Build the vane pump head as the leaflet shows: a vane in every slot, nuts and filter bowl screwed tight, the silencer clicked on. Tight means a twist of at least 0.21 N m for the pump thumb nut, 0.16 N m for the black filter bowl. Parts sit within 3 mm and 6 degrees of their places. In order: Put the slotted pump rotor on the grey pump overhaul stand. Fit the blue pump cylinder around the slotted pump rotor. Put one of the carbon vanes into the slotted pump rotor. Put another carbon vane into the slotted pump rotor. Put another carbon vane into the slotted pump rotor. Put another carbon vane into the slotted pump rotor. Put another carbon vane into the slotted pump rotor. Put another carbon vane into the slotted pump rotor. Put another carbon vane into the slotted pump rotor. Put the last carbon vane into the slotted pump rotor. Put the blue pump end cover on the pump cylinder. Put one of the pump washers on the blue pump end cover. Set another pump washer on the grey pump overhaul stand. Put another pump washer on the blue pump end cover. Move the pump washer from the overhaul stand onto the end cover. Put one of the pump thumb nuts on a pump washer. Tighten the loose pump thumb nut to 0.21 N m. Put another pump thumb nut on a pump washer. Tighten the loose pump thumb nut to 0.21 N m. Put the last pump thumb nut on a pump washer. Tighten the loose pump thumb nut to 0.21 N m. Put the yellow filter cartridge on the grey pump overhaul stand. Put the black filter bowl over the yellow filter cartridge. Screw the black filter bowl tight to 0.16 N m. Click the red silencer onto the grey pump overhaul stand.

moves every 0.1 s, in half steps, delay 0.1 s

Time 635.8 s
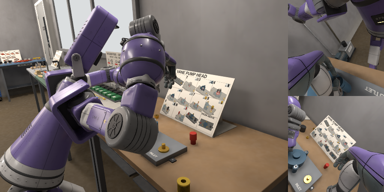C517 R512548430500600500559500580052t515513624i523580625m506581625r490540566e488553359 L476605487500600497502503600006t518469607i518440608m507456565r490458557e440561574

Lt500504500m500500506r500501505
Lm500501507r500502506
Li500498500m500500505r500501505
Lm500500504r500501504
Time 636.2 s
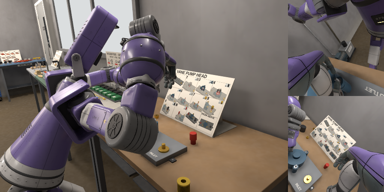C517 R512548430500600500559500580052t515513624i523580625m506581625r490540566e488553359 L476605487500600497502503600013t518473607i517434608m507457571r490459563e440561574

L502490501
L503474503501498498500
L508460518501490498500e483474510
L518452542500480500500e467468517
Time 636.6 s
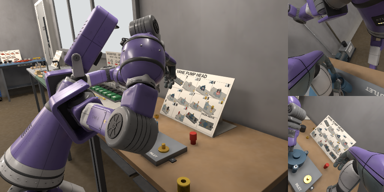C517 R512548430500600500559500580052t515513624i523580625m506581625r490540566e488553359 L476601487501600498501502600013t518473607i518433608m507456574r490460566e439558574

L529458567499472502500
L536470589499466502500
L538484601502462501500
L538490605502460501500
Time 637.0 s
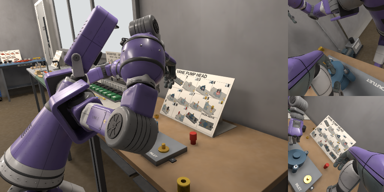C517 R512548430500600500559500580052t515513624i523580625m506581625r490540566e488553359 L483594502500600497480503598013t518473607i518433608m507456574r490460566e427555580

L538494605502462501500e445496519
L537498603500462500500e454498514
L539500602500462500500e461500511
L542502605502462501500e474502507
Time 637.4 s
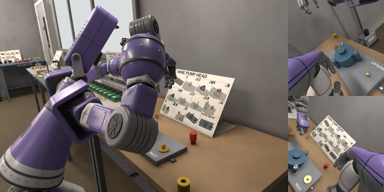C517 R512548430500600500559500580052t515513624i523580625m506581625r490540566e489553359 L490593524501600497453502588013t518473607i518433608m507456574r490460566e417556583

L544502606503462499500e479498505
L541504604502462501500
L539500603502462501500
L538502599502462501500
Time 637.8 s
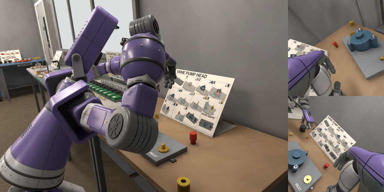C517 R512547430500600500559499580052t515513624i523580625m506581625r490540566e489553359 L499593546500600498431502572013t518473607i518433608m507456574r490460566e414556584

L540502600503462499500
L542500605503460499500
L542500607503460499500e519492497
L540500606502462501500e520490493
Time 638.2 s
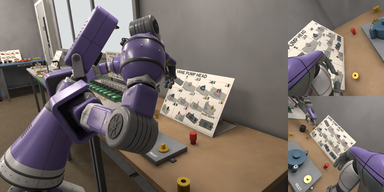C517 R512548430500600500559500580052t515513624i523580625m506581625r490540566e489553359 L508593568500600499413501550013t518473607i518433608m507456574r490460566e416556584

L542500607502462501500e530492490
L546500606503462499500e542494486
L552502602503462499500
L558498598502462501500
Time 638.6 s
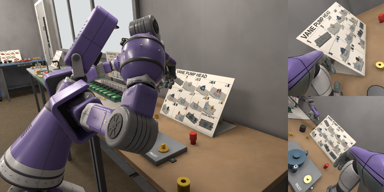C517 R512547430500600500559499580052t515513624i523580625m506581625r490540566e488553359 L517593591500600499403501524013t518473607i518433608m507456574r490460566e425554581

L555516563502462501500
L548548508503460499500
L530578478504462500500
L513592477503466499500e484520509
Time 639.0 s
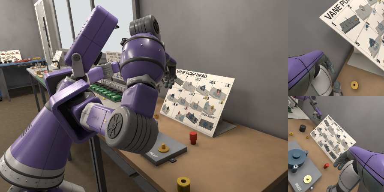C517 R512548429500600500559500580052t515513624i523580625m506581625r490540566e488553359 L527600600500600499400500496013t518473607i518433608m507456574r490460566e433557577

L503584488501472498500
L496570494500480500500
L498548495500488500500
hold
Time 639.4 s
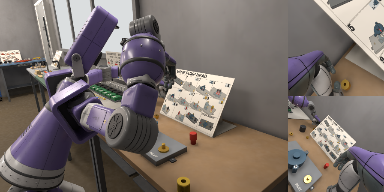C517 R512548430500600500559500580052t515513624i523580625m506581625r490540566e489553359 L527616598500600500403500477013t518473607i518433608m507456574r490460566e431560578

hold
L500500500
hold
Lt500500501i500499502m500500501
Lt500506509i499491511m499499512
Lt500519517i501477517m498486535
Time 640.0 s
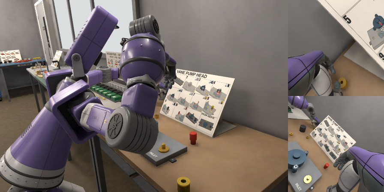C517 R512548430500600500559500580052t515513624i523580625m506581625r490540566e489553359 L527617598500600500403500476014t518473607i517432610m507456575r490460566e431561578

Lt499531515i503469513m499463546
Lt498530507i506473504m501443536
Lt498521500i506485500m502452516
Lt498510499i504493499m501472502
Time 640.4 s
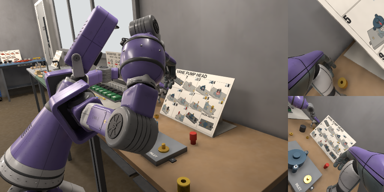C517 R512548430500600500559500580052t515513624i523580625m506581625r490540566e489553359 L527617598500600500403500476085t517505624i521398625m506412625r490460566e431561578

Lm500489499
Lm500496500
hold
L499508497t500495501i500506501m500507500
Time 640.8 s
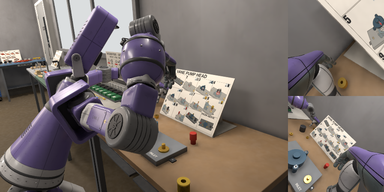C517 R512548430500600500559500580052t515513624i523580625m506581625r490540566e489553359 L527617598500600500403500476096t515512623i524394624m506393625r490460566e431561578

L500524494t500490501i500511501m500512500
L500534494t500485501i500512501m500512500
L500528494t500487500i500512500m500512500
L500518496t500488500i500512500m500512500
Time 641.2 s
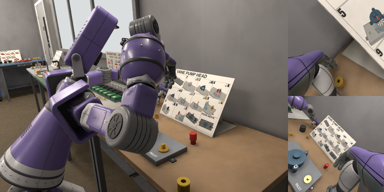C517 R512548430500600500559500580052t515513624i523580625m506581625r490540566e489553359 L527622597500600500403500476078t515499625i524406625m506406625r490460566e431563578

L500510500t500488500i500511500m500512500
Lt500488500i500512500m500512500
L500500500t500495500i500502500m500501500
Lt501483497i499507499m500507498r500499498
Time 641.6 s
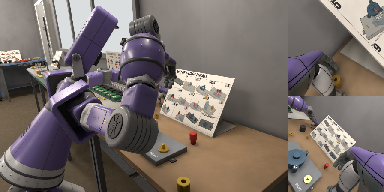C517 R512548430500600500559500580052t515513624i523580625m506581625r490540566e489553359 L527624597500600500403500476049t515485624i524421626m506421625r490460566e431564578

Lt500499500i500504500m500504500r500499500
Lt500494499i500505499m500505499
Lt501484496i499511498m500511498r500500498
Lt500498500i500504500m500503500r500501501
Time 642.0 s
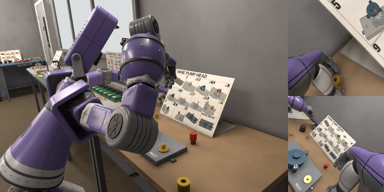C517 R512548430500600500559500580052t515513624i523580625m506581625r490540566e489553359 L527624597500600500403500476037t515478624i524426625m506425624r490459566e431564578

Lt499505501i500502501m500503501
Lt499508502i501496501m500497501
Lt500497500i500501500m500502500r500500499
Lt501487498i500505499m500505499r500500497
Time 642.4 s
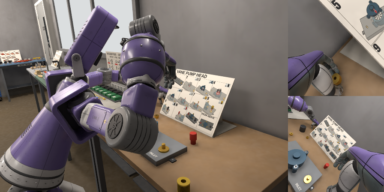C517 R512548430500600500559500580052t515513624i523580625m506581625r490540566e489553359 L527624597500600500403500476034t515477624i524428625m506428625r490460566e431564578

Lt500497501i500504501m500504501r500499500
Lt500499501i500503501m500503501r500500501
Lt500503501i500499500m500499500
Lt500495499i500501499m500502499r500500499
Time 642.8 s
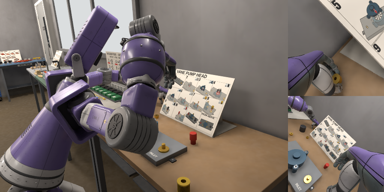C517 R512548430500600500559500580052t515513624i523580625m506581625r490540566e489553359 L527624597500600500403500476024t515472624i523433626m506432625r490460566e431564578

Lt500493498i500502499m500503499r500500497
Lt500491498i500505499m500505499
Lm500505499r500500497
Lt501491498i499505499m500506498r500500497
Lt501490497
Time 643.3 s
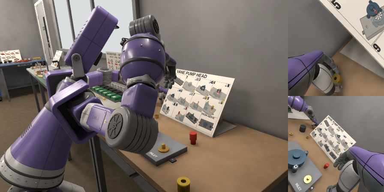C517 R512548430500600500559500580052t515513624i523580625m506581625r490540566e489553359 L527624597500600500403500476021t515469624i524434625m506433625r490460562e431564578

L500488500i499505499m500506498r500500497
L499470502
L496448509500504500500r500499497
L487434523500510500500e491472505
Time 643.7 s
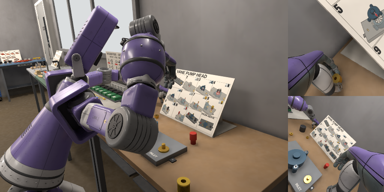C517 R512548430500600500559500580052t515513624i523580625m506581625r490540566e489553359 L527620597500600500403500477020t516469624i524434625m506433625r490460559e431562579

L473426541500512500500t501488497i499506499m500507498r500499498
L458426558500514500500t501486496r500499499
L449430549500516500500t501485496i499507498m500508497
L444430523500516500500r499499499
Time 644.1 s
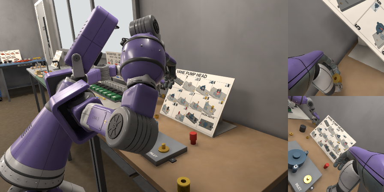C517 R512548430500600500559500580052t515513624i523580625m506581625r490540566e489553359 L521605606500600500401500486020t516469624i524434625m506433625r490458557e425557581

L452440475500516500500
L467460427499518502500e447478514
L480480398499518502500e460482508
L488492390499516502500
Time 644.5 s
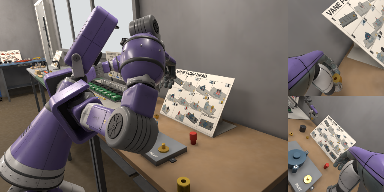C517 R512547430500600500559500580052t515513624i523580625m506581625r490540566e489553359 L512594598500600501400500498020t516469624i524435625m506434625r489457556e415553584

L490498389499516502500
L493500387497516501500
L494498390497516501500
L495500388498516499500e508488497
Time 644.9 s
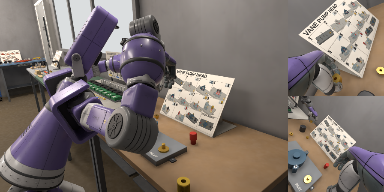C517 R512548430500600500559500580052t515513624i523580625m506581625r490540566e489553359 L510594575500600501400500510019t516469624i524435625m506434625r489457556e412552584

L493500387500518500500
L492498389500518500500
L491500391497516501500
L494502390497516501500
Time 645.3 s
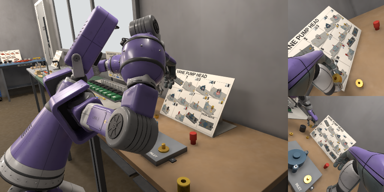C517 R512548430500600500559500580052t515513624i523580625m506581625r490540566e489553359 L508593552500600501402500522019t516469624i524435625m506434625r489457556e416550583

L493502392500516500500e535484488
L492498389500518500500
L491496391500516500500
L496494391498516499500
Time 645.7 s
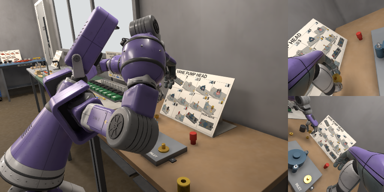C517 R512548430500600500559500580052t515513624i523580625m506581625r490540566e489553359 L507594528500600501406500534019t516469624i524435625m506434625r489457556e425547580

L498496392498516499500
L497498389499516502500e563480467
L494500390499516502500e565482461
L492500396500516500500e559482461
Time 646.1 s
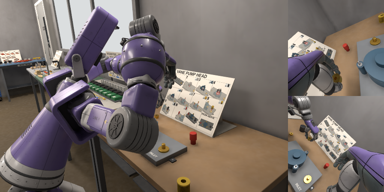C517 R512547430500600500559500580052t515513624i523580625m506581625r490540566e489553359 L506593505500600501410499544019t516469624i524435625m506434625r489457556e438543573

L491512415498514499500
L496522440
L497524469498504499500
L498512488
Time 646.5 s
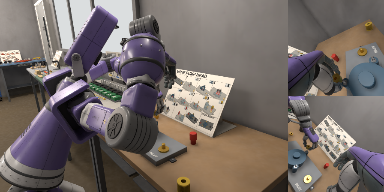C517 R512548429500600500559500580052t515513624i523580625m506581625r490540566e488553359 L504596489500600500414500551019t516469624i524435625m506434625r489457556e446544567

hold
L500500500
hold
L501500503
L500502504501500498500
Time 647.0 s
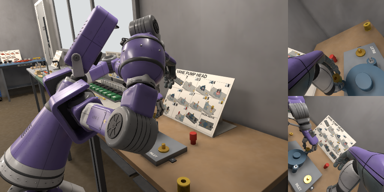C517 R512548430500600500559500580052t515513624i523580625m506581625r490540566e488553359 L504597488500600500414500552019t516469624i524435625m506434625r489457556e446544567

L500502506500500496500
hold
hold
hold
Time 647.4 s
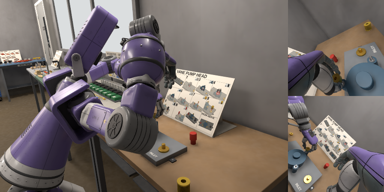C517 R512548430500600500559500580052t515513624i523580625m506581625r490540566e488553359 L504597489502600500414502552019t516469624i524435625m506434625r489457556e445545568

hold
L502502501
L502504501
L502508501499500502500
L500510500
L500510500
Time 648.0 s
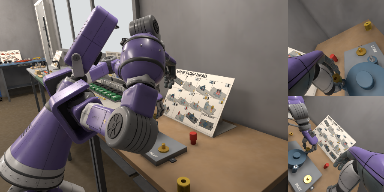C517 R512548430500600500559500580052t515513624i523580625m506581625r490540566e488553359 L505598489502600500414501552019t516469624i524435625m506434625r489457556e446546568

L500510500
L500510500
L500508500
L499508502
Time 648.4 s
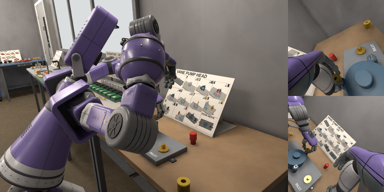C517 R512548430500600500559500580052t515513624i523580625m506581625r490540566e488553359 L505600489501600500414501552019t516469624i524435625m506434625r489457556e446547568

L499506502
L499506502
L498504499
hold
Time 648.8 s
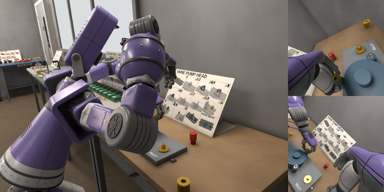C517 R512548429500600500559500580052t515513624i523580625m506581625r490540566e488553359 L504602490501600500414501552019t516469624i524435625m506434625r489457556e446548568

L500504500
hold
L500500500
hold
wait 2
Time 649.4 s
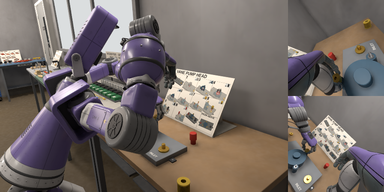C517 R512548429500600500559500580052t515513624i523580625m506581625r490540566e488553359 L504602490501600500414501552022t516470624i524434625m506433625r489457556e446548568

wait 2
Lt500487496r500499500
Lt500494498i499503499m500504499
Lt500501500i500499500m500500501r500501500
Lm500499500r500501500
Lt500501500i500498500m500498500
Lt500502500i500498500m500498499
Lt500503500i500497500m500497500
Lt500502500m500498500
Lt500503500i500499500m500499500r500501502
L504500506t500503500m500501500r500501505
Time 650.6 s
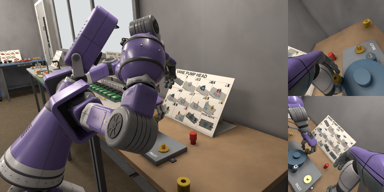C517 R512548430500600500559500580052t515513624i523580625m506581625r490540566e488553359 L504602490501600500414501552028t515473624i524430625m506429625r489458556e446548568

L509498516501500503500r501501505
L503498531r501501506
L486500542r500501505
L465502512
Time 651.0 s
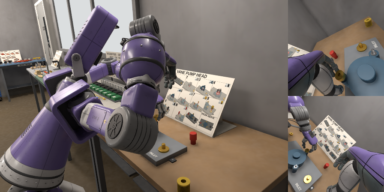C517 R512548429500600500559500580052t515513624i523580625m506581625r490540566e488553359 L505602495501600500414501552034t515475624i525423626m506430625r490460563e442548571

L445502459i498508499r500500502
L468502423i500514499e544486464
L515504418i500521498e565486444
L553502469m502512498e545502462
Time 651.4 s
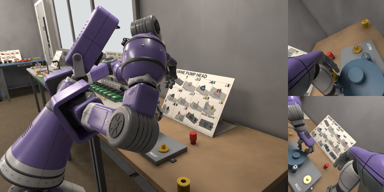C517 R512548430500600500559500580052t515513624i523580625m506581625r490540566e489553359 L502602485501600500414500551031t515476624i524432625m506428626r490460565e449547566

L567496542i500499500m501504499e499510502
L527496579m500501500e460510536
L474500578t492495500i500496501m500499500e438504549
L440500521t493493499
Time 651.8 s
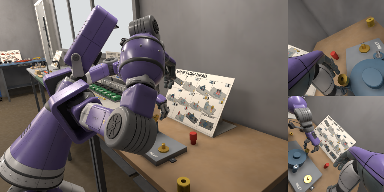C517 R512548430500600500559500580052t515513624i523580625m506581625r490540566e488553359 L507601495500600500414500551031t517477624i524431625m506431625r490460565e443548570

L433500456t498498500r500500501
L468502418t499500500
L517504414i503516498
L551504464i501510499m502509499
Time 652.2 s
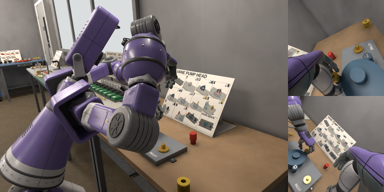C517 R512548430500600500559500580052t515513624i523580625m506581625r490540566e489553359 L502602485500600500414500551032t515476624i523430625m506428626r490460566e449547565

L568500540i500502500m501503500e503506497
L531502575i500499501e463504533
L476500577t492495499i500498500e437500550
L438502521t490491499m500499500
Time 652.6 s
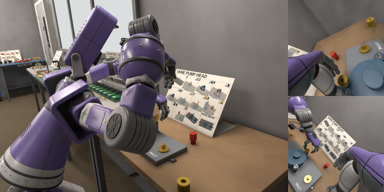C517 R512548430500600500559500580052t515513624i523580625m506581625r490540566e488553359 L507602495500600500414500551032t517478625i524431626m507431626r490460566e444548569

L427502456t498498500
L466502418
L522500418i500516499
L562500473i500506500m501510498e543496463
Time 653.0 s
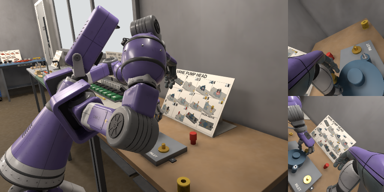C517 R512548429500600500559500580052t515513624i523580625m506581625r490540566e488553359 L503602484501600500414500551032t515476625i524430625m506428626r490460566e450548565

L569504544i500501500m500503499
L529504580i500498500m500501500
L472502581t488496499
L439502530t486491499i500499500m500499500
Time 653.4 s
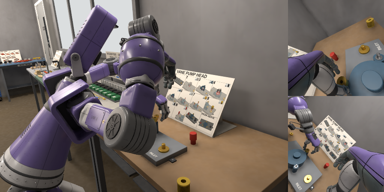C517 R512548429500600500559499580052t515513624i523580625m506581625r490540566e488553359 L507602495500600500414500551033t518479625i524430625m506431625r490460566e444549570

L431502456t496497499
L468502418t499500500e544488464
L518502421i501515498e562488447
L556498479i500506499m501509498
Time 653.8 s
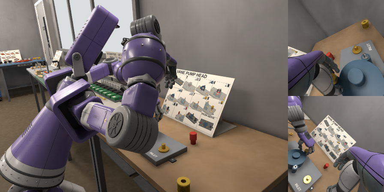C517 R512548429500600500559500580052t515513624i523580625m506581625r490540566e488552359 L503602484501600500414500551032t514476624i524430625m506428625r490460566e449547565

L566498545t501500500i500501500m500502500
L527496577
L471498579t492494499i500499500
L433500523t492492499i500499500e453496533
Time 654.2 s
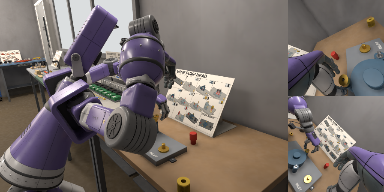C517 R512548430500600500559500580052t515513624i523580625m506581625r490540566e488553359 L507602496500600500414500551032t517478625i524431625m506430625r490460566e443549570

L427502456t498498500e496486500
L466504418
L517506414i503518499
L551506462i500511499m504510498
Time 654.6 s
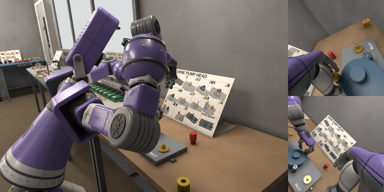C517 R512548430500600500559500580052t515513624i523580625m506581625r490540566e489553359 L502602485501600500414500551033t515476624i524429625m505427626r490460566e449547566

L569502538i500502500m501503499
L531504574i500499500e467508530
L474506578t492496499e437502550
L436506520t491491498e454496534
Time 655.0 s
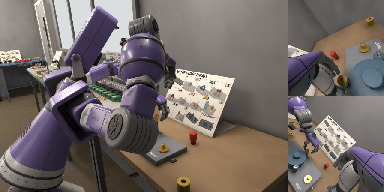C517 R512547430500600500559499580052t515513624i523580625m506581625r490540566e488553359 L507603495500600500414500551032t517478625i523431625m506430625r490460566e444549570

L430504453t498498499
L469504415t499500500
L520502416i501516499
L560498472i500506499m501509498
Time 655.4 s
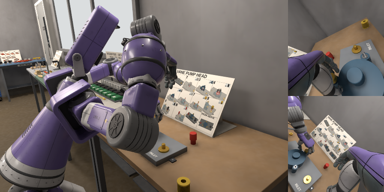C517 R512548429500600500559500580052t515513624i523580625m506581625r490540566e488553359 L503603484501600500414500551032t515476624i523430625m506429625r490460566e450548565

L570496545i500501500m500502500e498502499
L531496579
L474498582t492497500i500499500
L441498530t488490499
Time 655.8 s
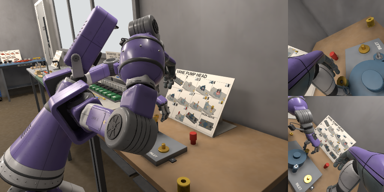C517 R512547429500600500559499580052t515513624i523580625m506581625r490540566e489553359 L507602495500600500414500551033t518479625i523431625m506430625r490460566e444549570

L434498459t496496500
L471500422t497499500e542484465
L520504422i501514499
L554502472i501506500m501508498
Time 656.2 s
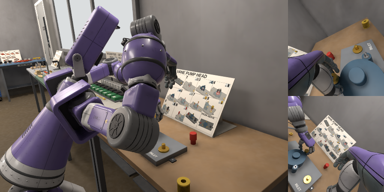C517 R512548429500600500559500580052t515513624i523580625m506581625r490540566e489553359 L503603485500600500414500551032t515476624i523430625m506429626r490460566e449547565

L564500538i501501500m500502499
L525500572
L477498575t492495500i500499500m500499500
L442498522t490490498e459492529
